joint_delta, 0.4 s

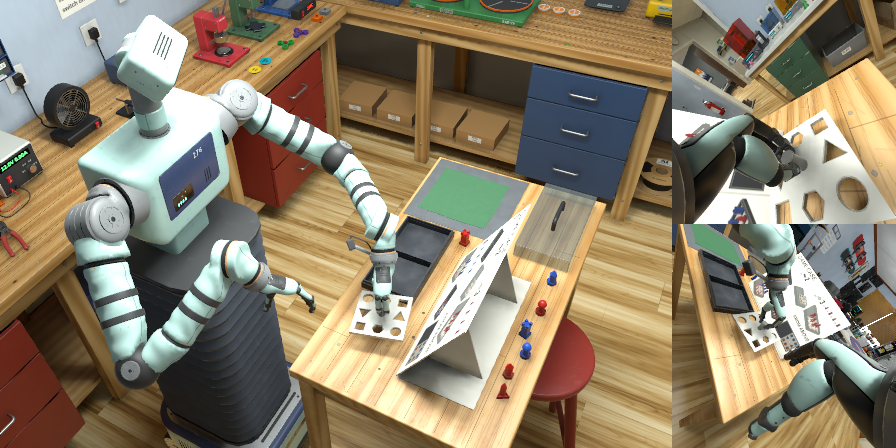R joints 33 36 -32 133 74 -115 72, 382 -102 203, 0 0 -100, 87 50 0, 81, tips 13 -10 103, 18 89 104, 3 90 105. L joints 46 32 -45 81 81 -66 -1, 523 72 87, 2 0 -100, -50 87 -1, 8, tips 12 -27 104, 18 -49 106, 3 -45 104. Torso joints 353. Base. Camera 975 -812 1320, -39 61 -69, 87 49 -6

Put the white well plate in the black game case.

R500500500499499501499500t500500500i500500500m500500500 L427587556680305424909492t502484495i499512496m501503499 B500500500
